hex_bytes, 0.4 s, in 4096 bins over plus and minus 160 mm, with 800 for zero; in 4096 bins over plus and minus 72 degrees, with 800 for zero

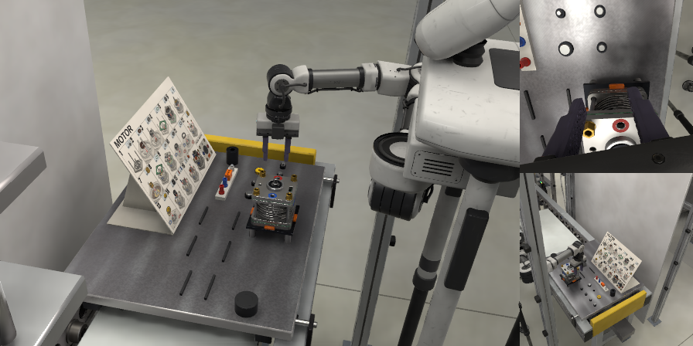R 71 791 1272, 0 100 -1, 100 0 -2, 45. Base. Camera 965, 2 56 83, 100 -3 0

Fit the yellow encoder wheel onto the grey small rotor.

BFE7189BA800800800965800800800
